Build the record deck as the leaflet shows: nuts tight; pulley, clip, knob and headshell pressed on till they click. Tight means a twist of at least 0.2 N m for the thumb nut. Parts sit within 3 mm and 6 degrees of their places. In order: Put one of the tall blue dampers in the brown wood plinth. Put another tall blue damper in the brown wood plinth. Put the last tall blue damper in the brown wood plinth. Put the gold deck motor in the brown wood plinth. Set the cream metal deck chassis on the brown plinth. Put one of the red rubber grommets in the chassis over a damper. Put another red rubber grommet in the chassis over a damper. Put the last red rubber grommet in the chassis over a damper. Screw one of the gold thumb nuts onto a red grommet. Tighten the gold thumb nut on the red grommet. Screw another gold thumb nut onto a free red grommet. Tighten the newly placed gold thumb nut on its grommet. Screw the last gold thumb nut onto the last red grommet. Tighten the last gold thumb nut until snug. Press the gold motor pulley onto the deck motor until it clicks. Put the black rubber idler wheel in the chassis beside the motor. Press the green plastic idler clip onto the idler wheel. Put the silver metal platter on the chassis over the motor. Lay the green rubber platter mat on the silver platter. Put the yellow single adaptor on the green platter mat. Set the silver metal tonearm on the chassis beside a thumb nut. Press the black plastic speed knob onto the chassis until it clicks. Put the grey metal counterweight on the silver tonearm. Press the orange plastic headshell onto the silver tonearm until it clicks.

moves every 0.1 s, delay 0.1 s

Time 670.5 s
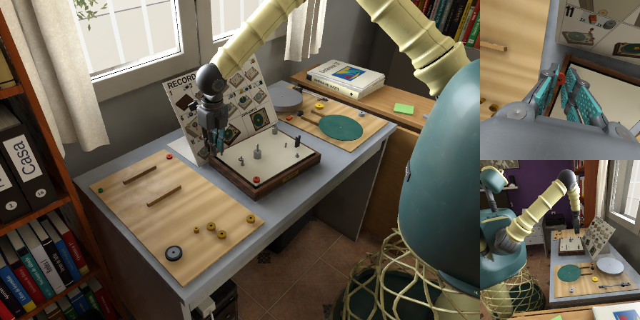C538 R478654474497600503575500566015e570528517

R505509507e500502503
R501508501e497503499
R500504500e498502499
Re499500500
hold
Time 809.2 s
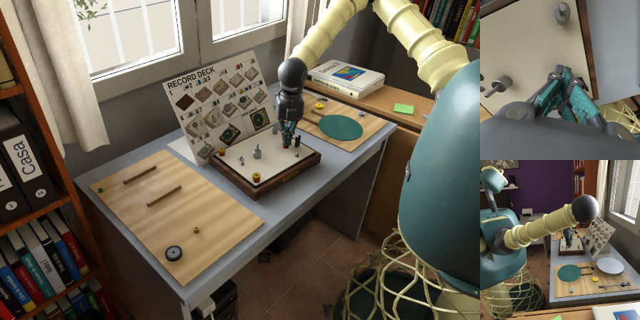C538 R536658488500600500600500498000e612557571

R500497500500525500500
R499495500500501500500
R499495500500475500500e501504503
R500498499500457500500e501510506
R500501500500450500500
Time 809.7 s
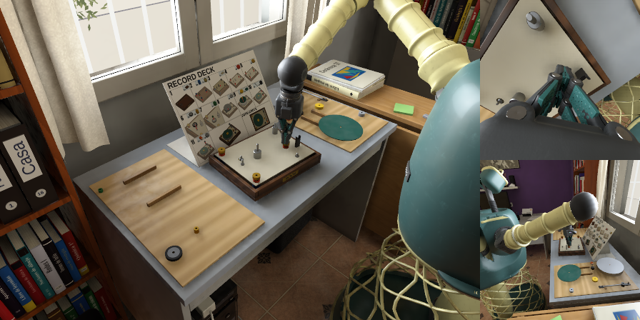C538 R536656488500600500599500483000e612557571

R500501500500449500500e500510504
R500499499500449500500e500511505
R500499499500449500500
R500501500500449500500e500509504
R500500500500456500500
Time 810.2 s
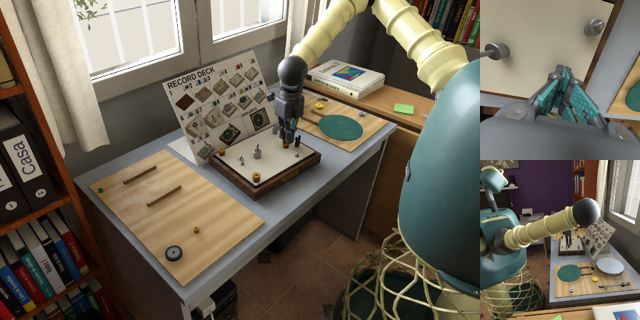C538 R536657488500600500576500565000e612560573

R500500500500476500500
R500500499500493500500
hold
hold
R500500500500478500500e500507502
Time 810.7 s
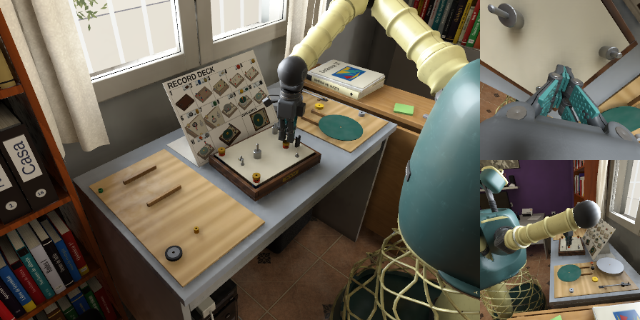C538 R536657488500600500543500590000e612562574

R500500500500456500500
R500500500500450500500e500509503
R499500499500453500532
R500500499500471500500
hold
